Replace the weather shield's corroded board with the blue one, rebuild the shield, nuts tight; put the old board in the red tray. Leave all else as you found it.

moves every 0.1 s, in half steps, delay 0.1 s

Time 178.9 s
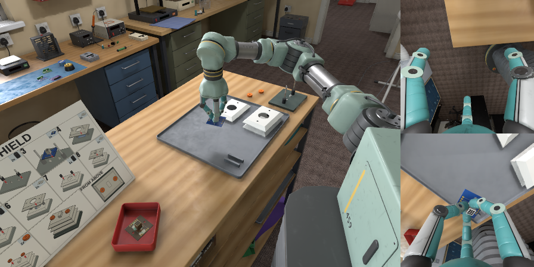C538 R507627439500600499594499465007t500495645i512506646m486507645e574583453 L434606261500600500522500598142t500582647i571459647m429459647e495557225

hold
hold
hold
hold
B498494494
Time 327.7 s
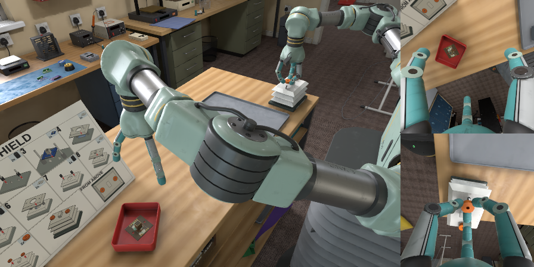C538 R588630500500600500443501582019t500483646i516509646m485509646e658572497 L466606366500600500554500584142t500582647i571459647m429459647e511557312

R501510498502466501500
R498506499
R500502497
R500498494500500500500
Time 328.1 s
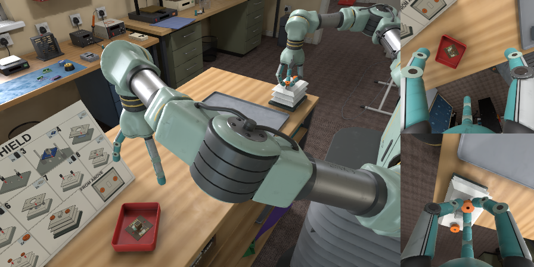C538 R587632501500600500431500572019t500483646i516509646m485509646e658573497 L466606366500600500554500584142t500582647i571459647m429459647e511557312

R501498496
hold
R504498498
hold
R504498501i488493494m509496496
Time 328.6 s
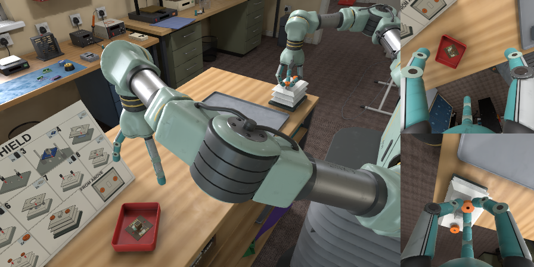C538 R587632500500600500431500572019t500483646i516509646m485509646e658573497 L466606366500600500554500584142t500582647i571459647m429459647e511557312

hold
R500500503
hold
R498500499
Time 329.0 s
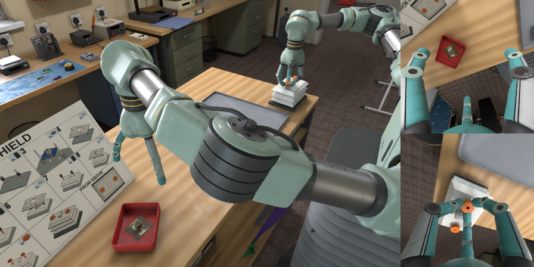C538 R588632501500600500431500573019t500483646i516509646m485509646e659573497 L466606366500600500554500584142t500582647i571459647m429459647e511557312

hold
R501504496
R501506496
hold
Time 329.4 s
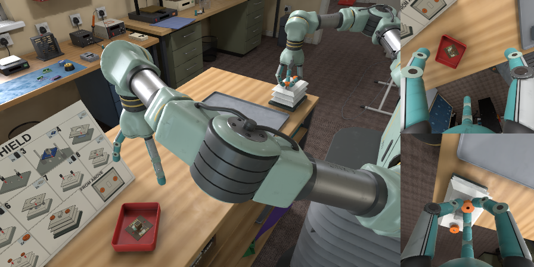C538 R587633501500600500431500573019t500483646i516509646m485509646e658573497 L466606366500600500554500584142t500582647i571459647m429459647e511557312

hold
hold
R501502498
R501504498
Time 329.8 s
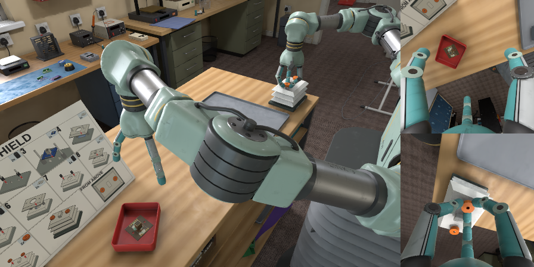C538 R587634500500600500431500573019t500483646i516509646m485509646e658573497 L466606366500600500554500584142t500582647i571459647m429459647e511557312

R501506498
R501504498500508500500
R503502497500548500500
R503500497500596500500
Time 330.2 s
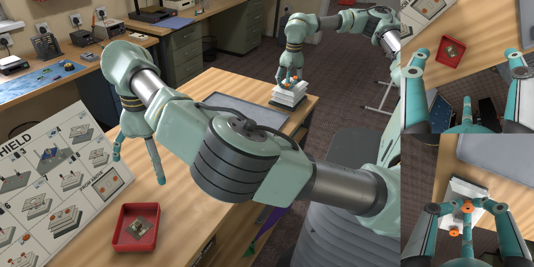C538 R587635501500600500437500577019t500483646i516509646m485509646e658574497 L466606366500600500554500584142t500582647i571459647m429459647e511557312

R503500497500632500500
R501500498500644500500
R503500500500646500500
R503500500500646500500
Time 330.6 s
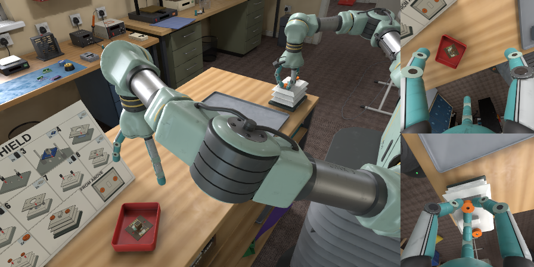C538 R587635500500600500503500600019t500483646i517509646m485509646e658576497 L466606366500600500554500584142t500582647i571459647m429459647e511557312

R503500500500646500500
R504500498500646500500
R503500500500646500500
R503500500500646500500
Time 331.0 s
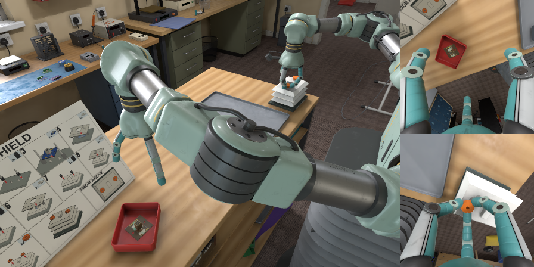C538 R587635500500600500585500552020t500482646i517508646m485509646e658579498 L466606366500600500554500584142t500582647i571459647m429459647e511557312

R503500500500646500500t501508497i487495494m508495497
R506500500500646500500e493510502
R504500498500646500500
R504500498500644500500
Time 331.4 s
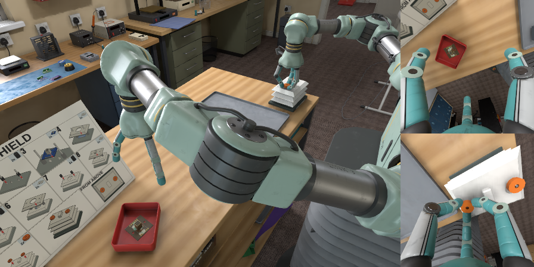C538 R587635500500600500597500477020t500482646i516508646m484508646e658581498 L466606366500600500554500584142t500582647i571459647m429459647e511557312

R504500498500644500500
R504500498500644500500
R505500497498646499500
R505500497498646499500
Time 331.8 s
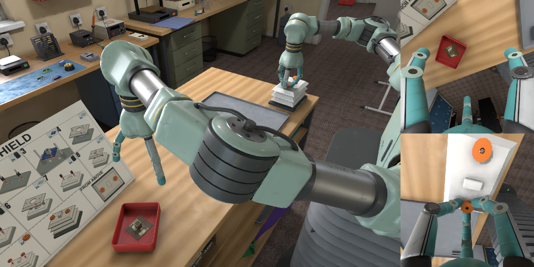C538 R587635500500600500534500406020t500482646i515508646m484508647e658584499 L466606366500600500554500584142t500582647i571459647m429459647e511557312

R505500497498646499500
R505498497500646500500
R505498497500646500500
R505498497500646500500i490493494m511497495
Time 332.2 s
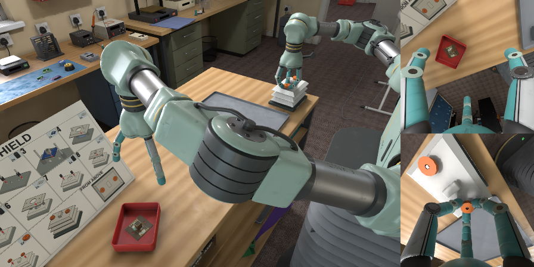C538 R587635501500600500448500415020t500483646i515509646m483508647e657588499 L466606366500600500554500584142t500582647i571459647m429459647e511557312

R504498495498644499500
R503500497498644499500
R501498496500644500500e489512501
R501498496500638500500
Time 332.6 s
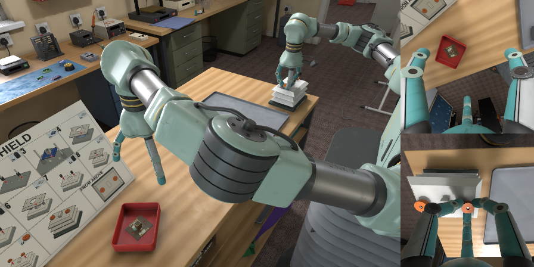C538 R587635501500600500403500475020t500483646i516509646m484509646e657590499 L466606366500600500554500584142t500582647i571459647m429459647e511557312

R501498496500596500500
R503498497500548500500
R503498497500514500500
hold
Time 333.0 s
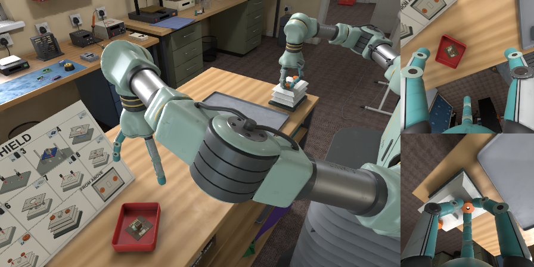C538 R587635501500600500404500528020t500483646i516509646m484509646e656592499 L466606366500600500554500584142t500582647i571459647m429459647e511556312

hold
R503498497500484500500t500505498i491495496m507496497
R503498497500462500500t500502499i497498499m503498499
R503498497500424500500t500499500i501500500m499500500
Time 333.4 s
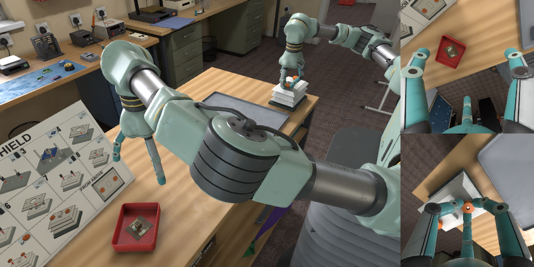C538 R587635501500600500402500520020t500483646i516510646m484509647e656591499 L466606366500600500554500584142t500582647i571459647m429459647e511556312

R500498497500390500500t500498500i502500500m499502500
R500498497500368500500t500496500i503501500m498502500
R500498497500360500500t500495500i504501500m498503500
R501496498500360500500t500495500i504502500m497503499
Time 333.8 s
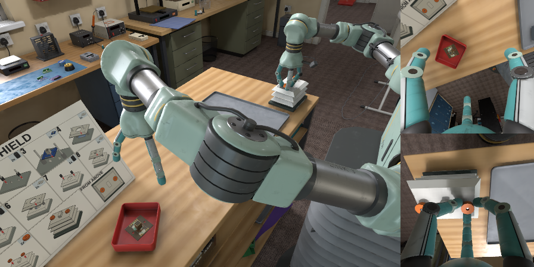C538 R587635501500600500408500460026t500480646i518511646m481511647e657590499 L466606366500600500554500584142t500582647i571459647m429459647e511556312

R501496498500360500500t500496500
R501496498500360500500m498501500
R501496498500358500500
R501496498500358500500
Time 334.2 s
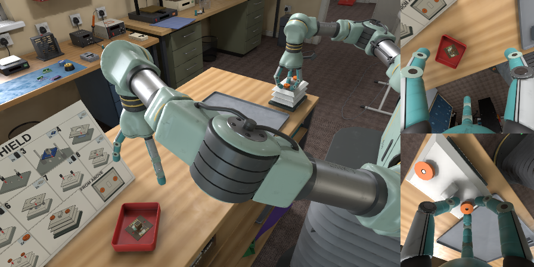C538 R587635500500600500481500402034t500475646i522513646m478513646e657586499 L466606366500600500554500584142t500582647i571459647m429459647e511556312

R501496498500358500500
R501496498500358500500
R501496498502358501500
R503498497502360501500
